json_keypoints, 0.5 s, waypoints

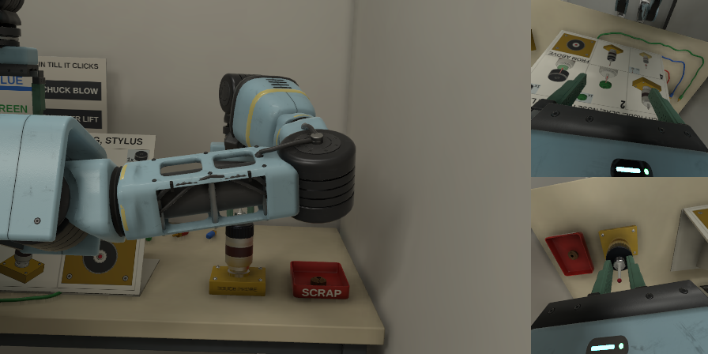R 384 -473 1045, -1 0 -100, -10 99 0, 26. L 360 -65 1196, 0 0 -100, 0 100 0, 110. Base. Camera -581 -514 1289, 98 0 -18, 0 -100 4
{"right": {"points": [385.1, -473.1, 1164.5, 386.4, -495.5, 1044.4, 381.8, -450.1, 1044.6]}, "left": {"points": [360.2, -65.0, 1315.9, 360.1, -0.1, 1195.8, 360.3, -130.1, 1196.0]}, "base": [0.0, 0.0, 0.000]}

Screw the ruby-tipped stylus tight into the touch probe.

{"right": {"points": [385.1, -472.4, 1163.6, 405.4, -479.8, 1043.4, 362.4, -464.8, 1043.8]}, "base": [0.1, 0.0, 0.000]}
